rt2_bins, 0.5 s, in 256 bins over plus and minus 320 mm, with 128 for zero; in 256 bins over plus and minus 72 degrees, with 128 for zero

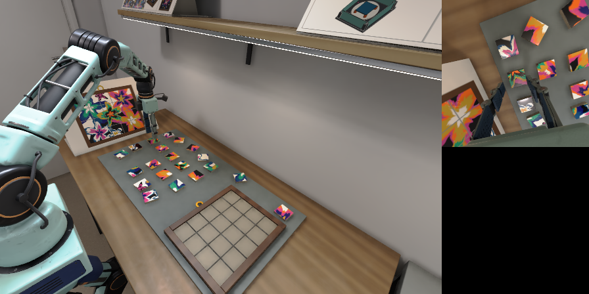R 514 410 65, 0 0 -100, -4 -100 0, 58. Base. Camera 127 -456 598, 59 58 -56, 73 -69 6

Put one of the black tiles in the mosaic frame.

0 128 126 119 128 128 128 148 128 128 128
